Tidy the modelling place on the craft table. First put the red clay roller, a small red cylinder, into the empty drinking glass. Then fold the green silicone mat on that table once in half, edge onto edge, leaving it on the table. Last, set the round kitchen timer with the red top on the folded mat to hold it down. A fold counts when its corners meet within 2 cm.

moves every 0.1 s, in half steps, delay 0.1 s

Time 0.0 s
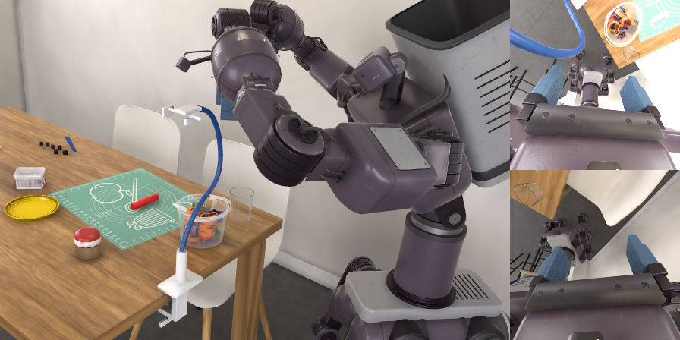C523 R511595649500600500486500599094e556589711 L491589533500600500486500599094e519581460

hold
R496514505497508497500 L513500497e508492491
R490534512494520495500 L533500491e520478475
R482558519489534488500e522530511 L557500485e534462458
R474578522486548486500e534522515 L574500483e545452452
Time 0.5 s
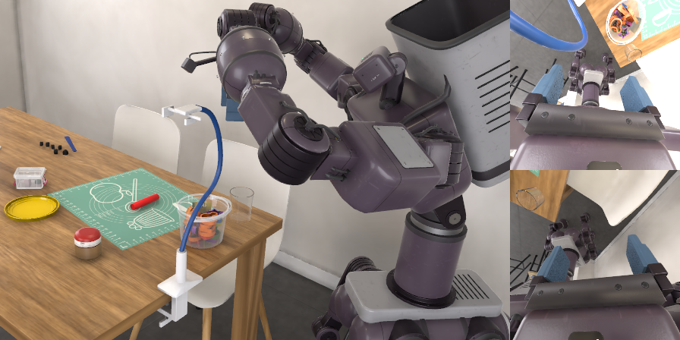C523 R510599651503600497495504600094e557592712 L495589532499600500486500599094e521579457

R476566519489542488500e527522512 L562498484e539460462
R487532510e506526505 L532498493e522476482
R496508502497504500500e493528499 Le507494495
Re487530497
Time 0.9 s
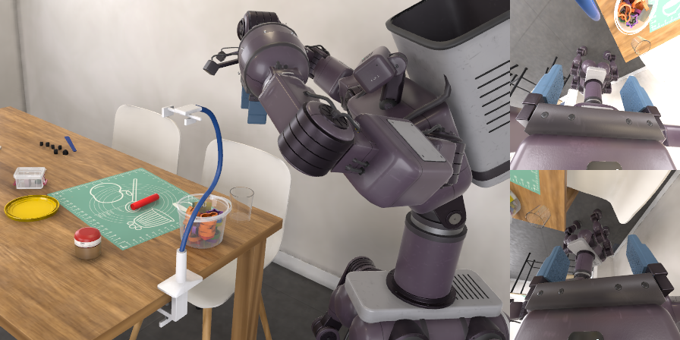C523 R506610654508599489518510598094e561597714 L505589530499600500486500599094e528572450

R500500500e487528497 L500500500
Re485526496
R500500500500502500466e484532494
R489524501497516497500e494526498 L521498494e516484487
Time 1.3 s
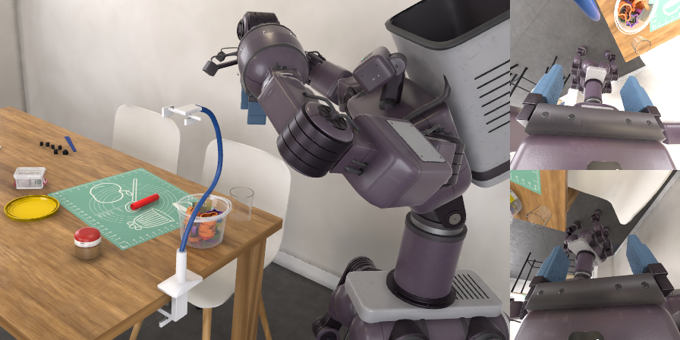C523 R506610654508599488518510598094e559602713 L505589530500600500486500599094e528572450

R469562506492540491500e509526502 L554500485e535470470
R453588503487558487500 L571500468e550476456
R444592495487566487500 L565500450e559490445
R439590483489568488500 L542500431
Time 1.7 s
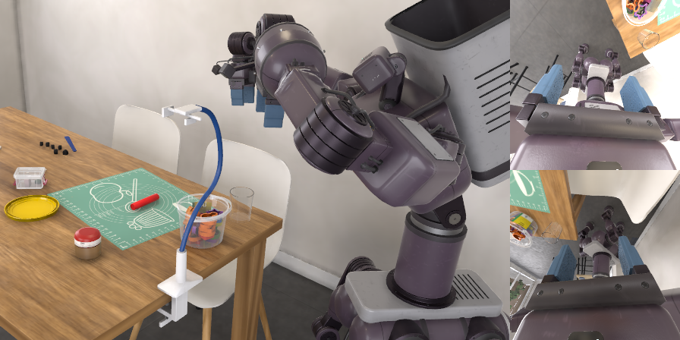C523 R499622654510597480546514588062e559608713 L515589525499600500486500599094e534568445

R432588472493568489500 L516500417
R428582464495566491500e460498485 L500500415
R426574457498562493500e445516478 L499500413
R426568449499560494500e435542469 L503500414
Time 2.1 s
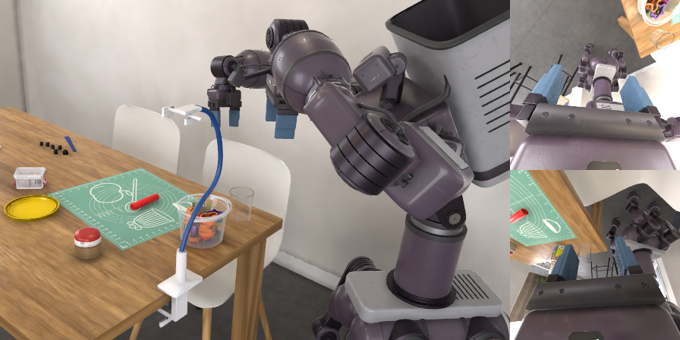C523 R486640648506596472582511556060e554607712 L518589509499600500486500599094e547570433

R423564442502558494500e428562459 L505500413
R421558435504556495500 L509500414
R424552429507554495500e419558441 L516500415
R423546423507552495500e417550434 L519500414
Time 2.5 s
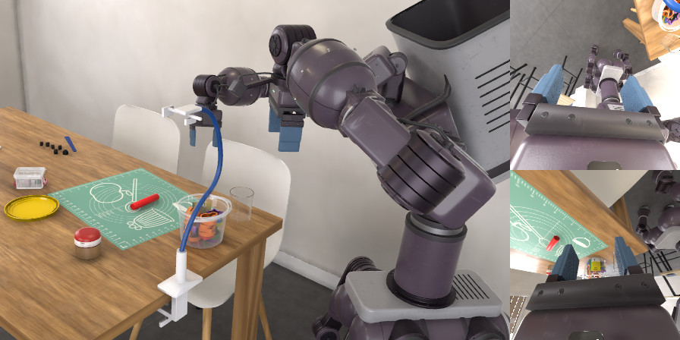C523 R470653637500596473598506520060e540618704 L520589491500600500486500599094e563572423

R423542421509550495500 L523500415
R426538420509548495500 L529498418
R427534419511544496500 L533498419
R427532416512542495500 L530500429
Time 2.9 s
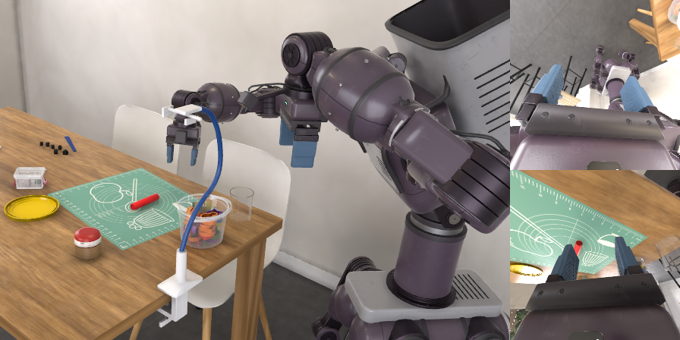C523 R455661621497598480599500486060e523628689 L524589474499600500486500599094e581572417

R426530413512540495500 L524502442
R428526412514540496500 L515500463
R431522411515538494500 L508498484
R432522413515536494500 L503500497
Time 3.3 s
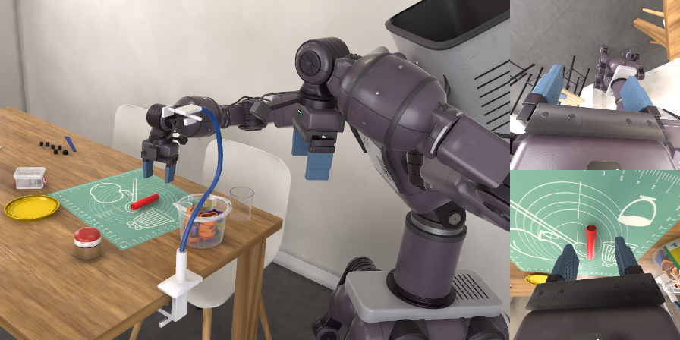C523 R440668604497599490591499459060e508633668 L529589463499600500486500599094e596571415

R435526415514534496500
R450532432513526497500
R471536460507514498500
R489534485503506500500
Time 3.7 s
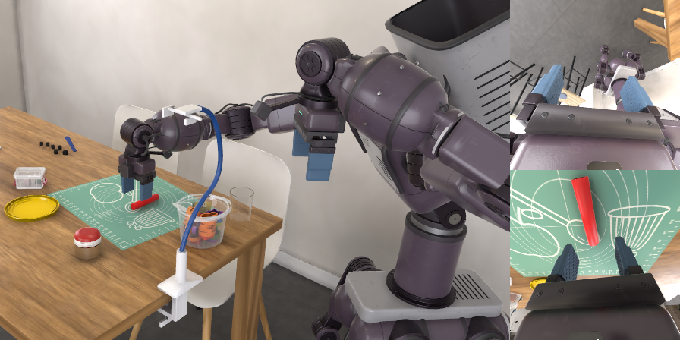C523 R429674589500600500581499441060e498633644 L529589463500600500486500599094e597571415

hold
R498504499
hold
L500500500
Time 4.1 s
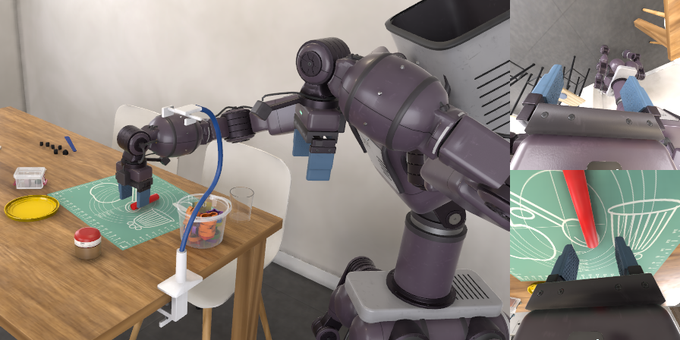C523 R428677588500600500580500440060e497634640 L529589463499600500486500599094e597571415

hold
R498502499500500500480
R496512499
R494524498
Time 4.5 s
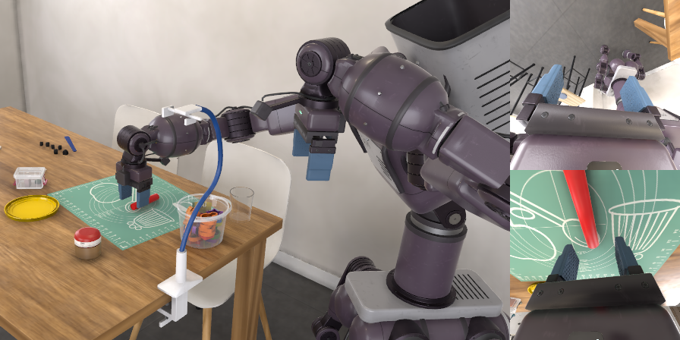C523 R428677588500600500580500439060e498634640 L529589463500600500486500599094e597571415

R494532498
R496528499
R497516500
hold
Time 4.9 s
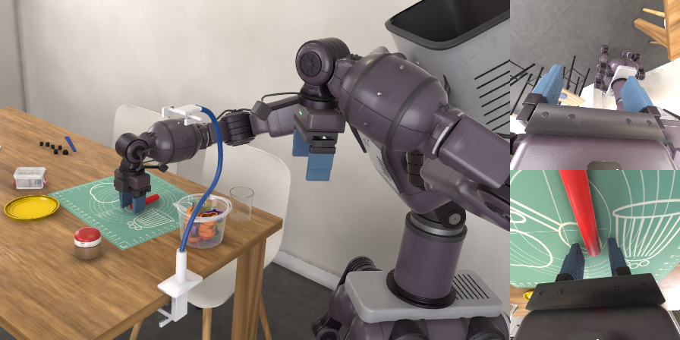C523 R427683588500600500580500440040e498635638 L529589463500600500486500599094e597571415

R500500500
R500500500500500500460
hold
hold
hold
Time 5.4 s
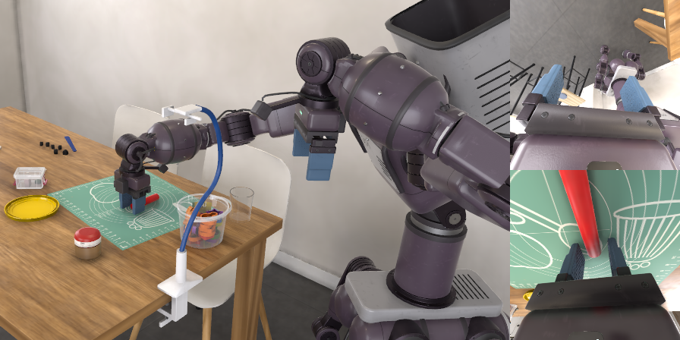C523 R427683588500600500580500439039e498635638 L529589463500600500486500599094e597571415

hold
hold
hold
hold
R500478500499496502500
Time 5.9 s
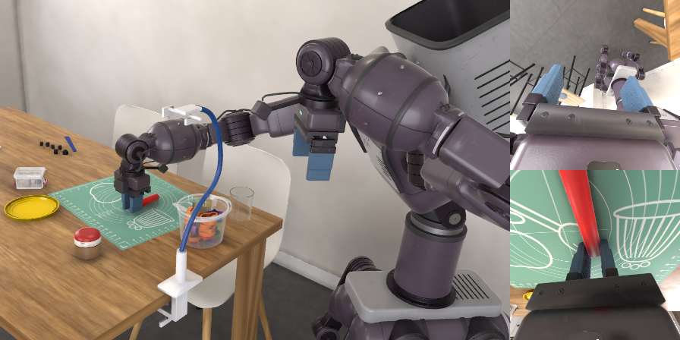C523 R427683587500600500580500440019e498635638 L529589463500600500486500599094e597571415

R501452498495494503500
R504418498491490505500
R513404497486488507500e502480538
R529406496478484511500
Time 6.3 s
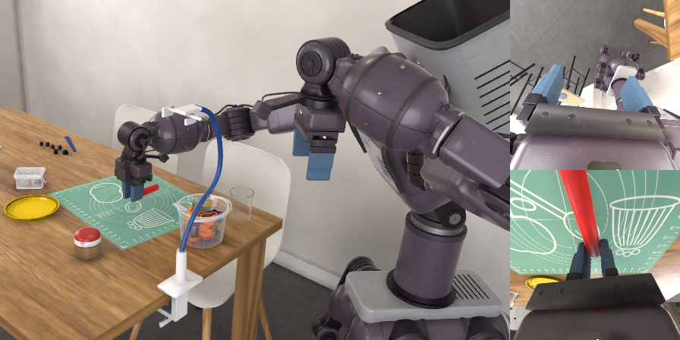C523 R427671587497600495583500444019e497633641 L529589463499600500486500599094e597571415

R552426494473482511500
R566442495469482513500
R572448492467482512500
R574454492465482510500
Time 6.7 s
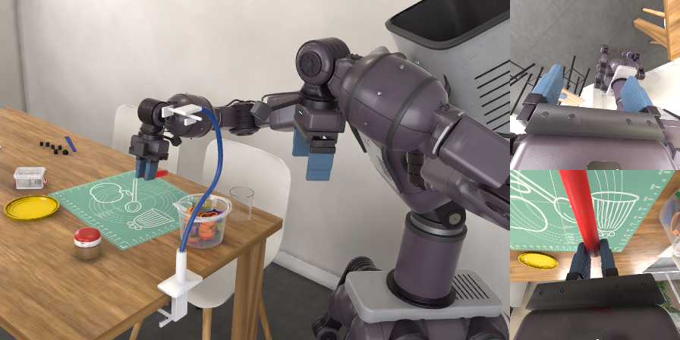C523 R436658586490597479588499453019e502633655 L529589463500600500486500599094e597571415

R574458492464482509500
R574464492464482509500
R574466492464482509500
R574468492462482508500e550540544
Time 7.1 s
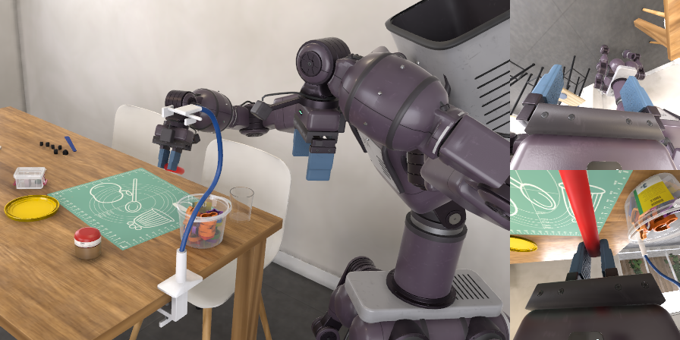C523 R453648584487587452594496467019e510638668 L529589463500600500486500599094e597571415

R573470493464482506500
R573474493464482506500
R573476493464482506500
R573478493464482506500
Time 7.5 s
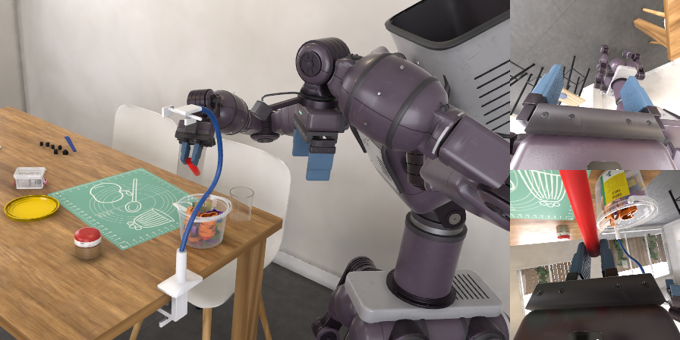C523 R468642583490571431598495480019e520645676 L529589463500600500486500599094e597571415

R572480495465480505500
R570484493463480503500
R572484495463482503500e560558503
R571486496463482503500
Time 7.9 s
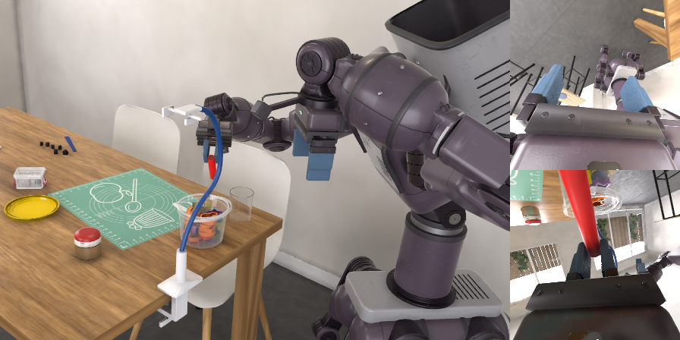C523 R483638582498551414600495494019e531654680 L529589463500600500486500599094e597571415

R571490496463482503500
R476518506507506495500 L493502512
hold
R467518499512508492500e465498492 Le487516497
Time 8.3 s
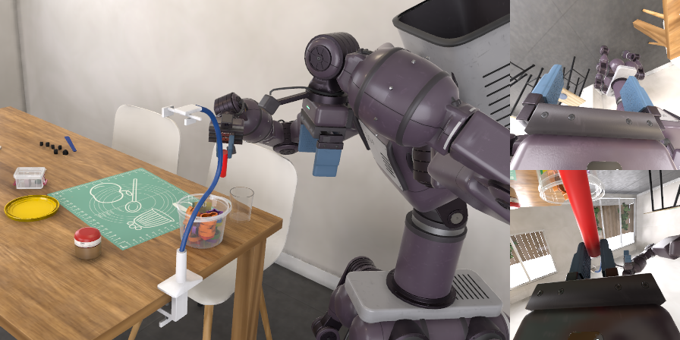C523 R488634583500543410600501500019e539657682 L530586463498600500486499599094e599568415

Re465502492
L484506507
R500500503
R496500507500502500500 L496502507500500500500
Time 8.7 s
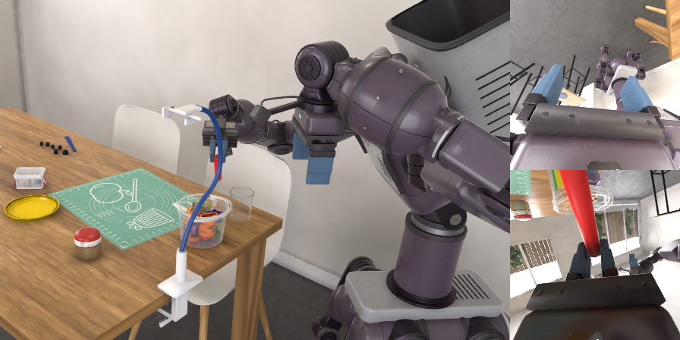C523 R485637582498548412600497496019e535657681 L529590463500600500486500599094e596571415

L492512501500500497500
hold
R500500503 L501494506
hold
